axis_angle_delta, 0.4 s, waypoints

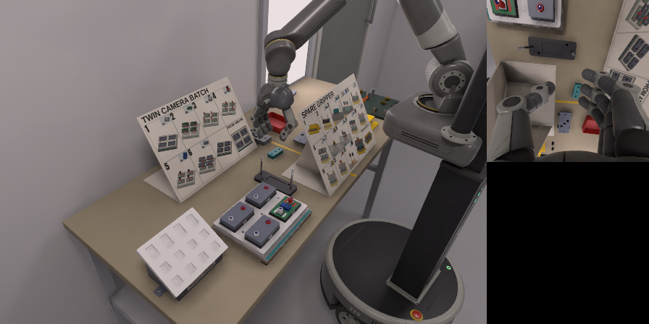R 400 427 167, 0 0 -100, 98 20 0, 47, tips 0 -36 176, 30 33 178, 0 34 178, -30 34 178. Base. Camera -234 1160 739, 59 -55 -59, -68 -73 0

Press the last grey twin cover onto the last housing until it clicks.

position: 8.2 -12.5 0.8; rotation: -0.08 0.10 0.99 1.7; gripper: 4.7; thumb: 0.0 0.0 0.0; index: 0.0 0.0 0.0; middle: 0.0 0.0 0.0; ring: 0.0 0.0 0.0
base: 0.0 0.0 0.0
